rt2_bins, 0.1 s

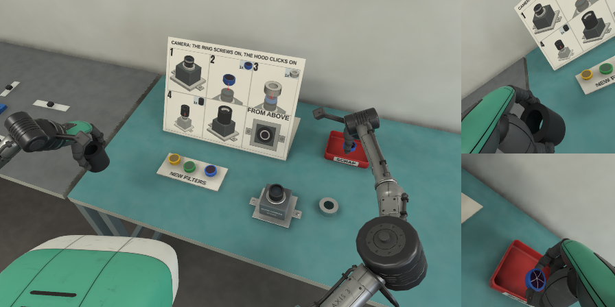R 702 -508 858, 0 0 -100, 91 -42 0, 18, tips 15 24 124, 15 69 125, 6 45 62, -10 43 56, -22 41 51. L 594 179 973, 0 0 -100, -99 17 0, 49, tips 16 -13 124, 24 -78 125, 7 -76 126, -10 -43 56, -22 -42 51. Camera 30 -218 1636, 64 5 -77, 1 -100 -6

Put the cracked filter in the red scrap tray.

0 130 127 127 128 128 124 247 128 128 128 128 128 128 128 128 128 128 128 128 128 128 128 128 128 128 128 128 128 164 128 128 128 128 128 128 128 128 128 128 128 128 128 128 128
